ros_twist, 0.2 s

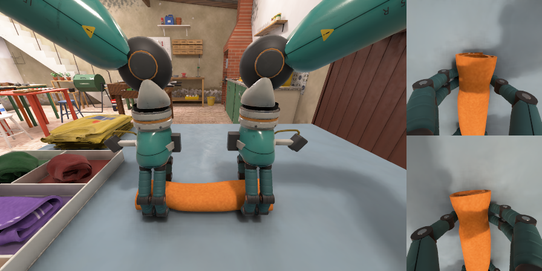R 421 -89 22, -3 0 -100, -100 0 3, 51, tips 0 -35 145, 12 33 146, -12 33 146. L 421 81 20, -3 0 -100, 100 -1 -3, 51, tips 0 35 145, 12 -33 147, -12 -33 147. Base. Head 0 24. Camera 200 0 250, 91 0 -41, 0 -100 0

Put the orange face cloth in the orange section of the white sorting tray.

right_twist: {linear: {x: 0.008, y: -0.001, z: 0.005}, angular: {x: 0.00, y: 0.30, z: 0.00}}
right_gripper: {position: 0.042}
right_thumb: {thumb_x: 0.000, thumb_y: 0.015, thumb_z: 0.000}
right_index: {index_x: 0.000, index_y: -0.014, index_z: 0.000}
right_middle: {middle_x: 0.000, middle_y: -0.016, middle_z: 0.000}
left_twist: {linear: {x: 0.010, y: 0.000, z: 0.011}, angular: {x: 0.00, y: 0.30, z: 0.02}}
left_gripper: {position: 0.042}
left_thumb: {thumb_x: 0.000, thumb_y: -0.014, thumb_z: 0.000}
left_index: {index_x: 0.000, index_y: 0.014, index_z: 0.000}
left_middle: {middle_x: 0.000, middle_y: 0.016, middle_z: 0.000}
cmd_vel: {linear: {x: 0.000, y: 0.000}, angular: {z: 0.00}}
head: {pan: 0.00, tilt: 0.00}
